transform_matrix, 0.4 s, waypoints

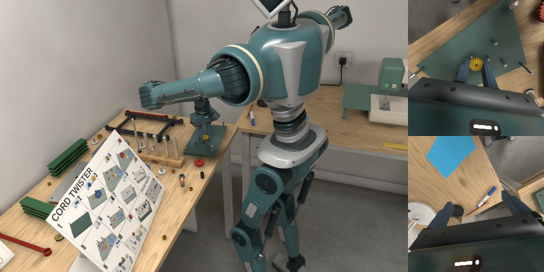R 274 -332 150, 0 0 -100, 0 100 0, 110. L 370 46 43, 0 0 -100, 31 95 0, 28. Base. Camera -526 931 869, 60 -58 -55, -73 -68 -7
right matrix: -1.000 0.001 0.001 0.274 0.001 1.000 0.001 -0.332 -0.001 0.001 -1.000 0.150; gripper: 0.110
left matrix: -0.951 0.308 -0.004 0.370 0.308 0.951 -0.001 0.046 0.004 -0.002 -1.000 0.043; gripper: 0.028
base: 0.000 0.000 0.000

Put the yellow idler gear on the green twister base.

left matrix: -0.952 0.307 -0.004 0.372 0.307 0.952 0.000 0.048 0.003 -0.002 -1.000 0.042; gripper: 0.023
